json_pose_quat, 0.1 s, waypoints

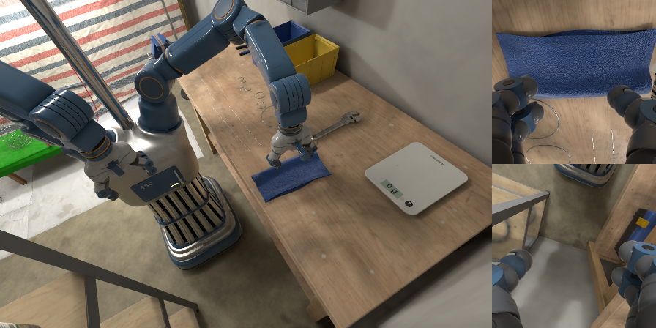R 370 0 186, 0 0 -100, -30 95 0, 79, tips 0 -51 116, 15 51 117, -15 50 118. L 482 411 101, 0 2 -100, -10 -100 -2, 63, tips 0 43 116, 15 -42 117, -15 -42 117. Camera 825 170 642, -58 18 -80, 47 87 -14
{"right": {"position": [0.370, 0.000, 0.186], "rotation": [0.001, -0.151, 0.988, 0.002], "gripper": 0.079, "thumb": [0.000, -0.051, 0.116], "index": [0.015, 0.051, 0.117], "middle": [-0.015, 0.050, 0.118]}, "left": {"position": [0.482, 0.411, 0.101], "rotation": [0.011, -0.999, 0.048, -0.002], "gripper": 0.063, "thumb": [0.000, 0.043, 0.116], "index": [0.015, -0.042, 0.117], "middle": [-0.015, -0.042, 0.117]}}

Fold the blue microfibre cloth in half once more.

{"right": {"position": [0.371, 0.000, 0.185], "rotation": [0.000, -0.147, 0.989, 0.001], "index": [0.015, 0.051, 0.118], "middle": [-0.015, 0.050, 0.117]}, "left": {"position": [0.482, 0.412, 0.063], "gripper": 0.064, "thumb": [0.000, 0.044, 0.116], "index": [0.015, -0.043, 0.117], "middle": [-0.015, -0.043, 0.117]}}
